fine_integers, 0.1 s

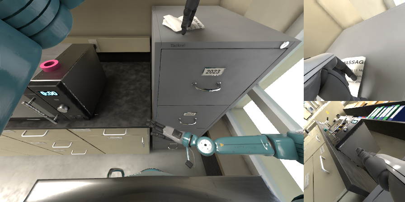R 320 -46 914, 30 48 -82, 44 70 57, 27, tips 55 105 74, 27 143 97, 5 150 106. L 536 -129 1341, 9 -5 -99, -88 46 -11, 28, tips 15 -17 124, 15 -77 126, 7 -43 75. Camera 116 -1 1449, 63 -1 -78, -2 -100 0
32016,-4562,91393,7887,27398,8542,2719,5516,10450,7376,2702,14328,9665,471,15010,10625,53550,-12872,134129,-15946,26404,-1420,2776,1491,-1726,12442,1534,-7667,12573,656,-4336,7451

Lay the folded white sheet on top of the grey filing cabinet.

32020,-4536,91372,7888,27397,8541,2716,5514,10451,7377,2701,14265,9718,471,15335,10197,53292,-12696,134193,-16002,26489,-1261,3107,1491,-1304,12443,1534,-8035,12574,617,-4331,7377
